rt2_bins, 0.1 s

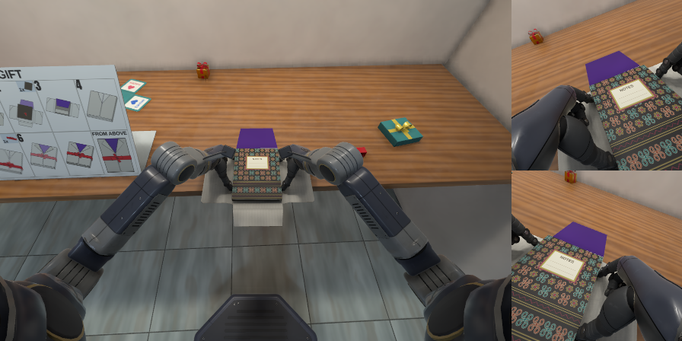R 497 -82 14, 0 36 -93, 100 -1 0, 62, tips 15 -6 124, 17 97 126, 6 44 74, -10 40 66, -21 39 60. L 496 72 14, -1 -37 -93, -100 0 1, 65, tips 15 5 124, 17 -107 123, 6 -43 74, -10 -41 66, -21 -39 60. Base. Head 0 54. Camera 106 0 559, 59 0 -81, 0 -100 0

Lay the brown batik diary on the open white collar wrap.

0 128 123 129 128 128 128 83 128 128 128 128 128 128 128 128 128 128 128 128 128 128 128 128 133 129 128 128 128 61 128 128 128 128 128 128 128 128 128 128 128 128 128 128 128 128 128 128 128 128
